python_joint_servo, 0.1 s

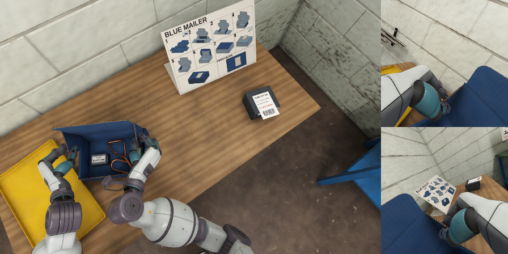R joints 41 6 -37 121 -49 -98 122, 696 -85 182, 87 7 -49, 8 -100 1, 0, tips 22 50 153, 27 70 156, 6 67 154. L joints 42 30 -26 122 -5 -67 112, 766 149 182, 69 -54 -48, -62 -78 -1, 0, tips 22 -47 153, 30 -69 156, 6 -64 154. Torso joints 467. Base. Camera 406 -161 978, 30 -13 -94, -41 -91 0
right.servo_j([0.708, 0.109, -0.638, 2.107, -0.858, -1.717, 2.135])
right.gripper.move(0.000)
right.move_thumb(0.022, 0.050, 0.153)
right.move_index(0.027, 0.070, 0.156)
right.move_middle(0.006, 0.067, 0.154)
left.servo_j([0.735, 0.516, -0.454, 2.121, -0.089, -1.170, 1.963])
left.gripper.move(0.000)
left.move_thumb(0.022, -0.047, 0.153)
left.move_index(0.030, -0.069, 0.156)
left.move_middle(0.006, -0.064, 0.154)
torso.move(0.467)
base.move(0.000, 0.000, 0.000)

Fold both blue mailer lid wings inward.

right.servo_j([0.699, 0.116, -0.645, 2.107, -0.835, -1.714, 2.139])
right.move_thumb(0.024, 0.072, 0.144)
right.move_index(0.029, 0.044, 0.146)
right.move_middle(0.006, 0.062, 0.152)
left.servo_j([0.727, 0.525, -0.460, 2.119, -0.063, -1.161, 1.951])
left.move_thumb(0.023, -0.071, 0.143)
left.move_index(0.029, -0.046, 0.147)
left.move_middle(0.006, -0.059, 0.152)
